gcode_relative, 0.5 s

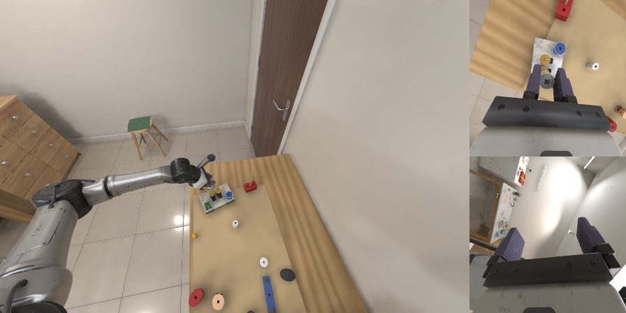R -157 -241 988, -85 49 -20, -41 -35 84, 94. L 511 294 201, 42 -32 -85, -60 -80 0, 25. Base. Head 25 51. Camera 229 32 833, 57 27 -78, 43 -90 0

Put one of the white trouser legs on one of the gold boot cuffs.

T2 G91 G1 X1.7 Y0.9 Z-10.8 A0.0 B0.0 C0.4 S19.5
